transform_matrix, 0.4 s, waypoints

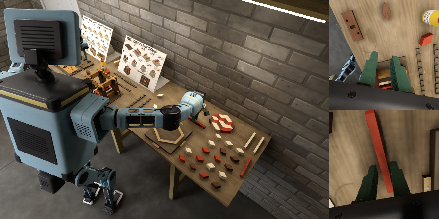R 447 -641 31, 0 0 -100, -94 34 0, 22. L 601 269 203, 0 0 -100, 65 -76 0, 22. Base. Camera -433 -754 1076, 63 23 -74, 34 -94 0
right matrix: -0.342 -0.940 -0.002 0.447 -0.940 0.342 0.000 -0.641 0.001 0.002 -1.000 0.031; gripper: 0.022
left matrix: 0.762 0.648 -0.005 0.601 0.648 -0.762 0.000 0.269 -0.003 -0.003 -1.000 0.203; gripper: 0.022
base: 0.000 0.000 0.000

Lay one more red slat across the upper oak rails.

right matrix: -0.343 -0.939 -0.001 0.446 -0.939 0.343 -0.001 -0.642 0.001 0.000 -1.000 0.020
